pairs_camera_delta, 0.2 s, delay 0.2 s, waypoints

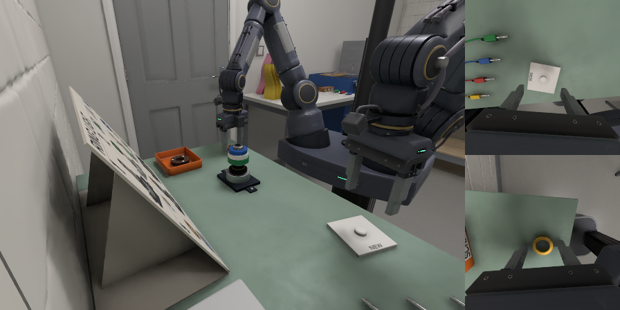R 0 -37 872, 0 91 41, 73 -28 62, 63. L 249 71 433, 1 91 41, -38 -37 85, 75. Base. Camera 1223, 0 -91 -41

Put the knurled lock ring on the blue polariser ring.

R: position x=+0 y=+4 z=+1 rotation rx=-0.1 ry=+0.1 rz=-0.4 | L: position x=+1 y=+0 z=+0 | base forward=+0 left=+0 turn_left=+0.0
